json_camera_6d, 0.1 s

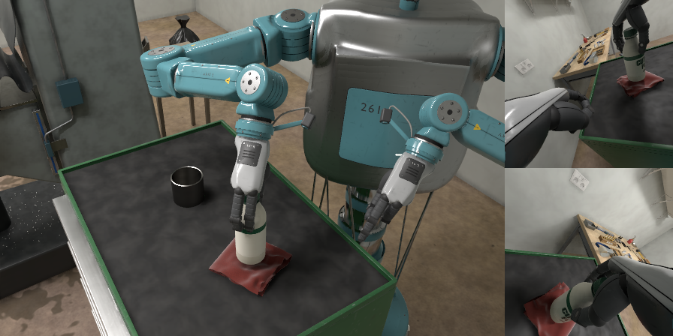R -1 81 802, 0 80 61, -30 58 -76, 47, tips 15 13 124, 21 75 125, 4 76 125. L 232 94 848, -24 71 66, 39 -55 73, 0, tips 33 -78 95, 29 -110 121, 5 -40 64. Camera 687, 0 -80 -61
{"right": {"position": [-0.001, 0.081, 0.802], "rotation": [0.954, 0.185, -0.237, -0.301, 0.577, -0.759], "gripper": 0.047, "thumb": [0.015, 0.013, 0.124], "index": [0.021, 0.075, 0.125], "middle": [0.004, 0.076, 0.125]}, "left": {"position": [0.232, 0.094, 0.848], "rotation": [-0.887, -0.438, 0.146, 0.394, -0.554, 0.733], "gripper": 0.000, "thumb": [0.033, -0.078, 0.095], "index": [0.029, -0.110, 0.121], "middle": [0.005, -0.040, 0.064]}}

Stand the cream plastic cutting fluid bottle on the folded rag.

{"right": {"position": [-0.002, 0.091, 0.810], "rotation": [0.952, 0.189, -0.242, -0.307, 0.576, -0.757], "gripper": 0.032, "thumb": [0.016, 0.033, 0.121], "index": [0.020, 0.064, 0.123], "middle": [0.004, 0.068, 0.123]}, "left": {"position": [0.232, 0.094, 0.848], "rotation": [-0.887, -0.438, 0.146, 0.394, -0.554, 0.734], "gripper": 0.000, "thumb": [0.033, -0.078, 0.095], "index": [0.029, -0.110, 0.122], "middle": [0.005, -0.040, 0.064]}}
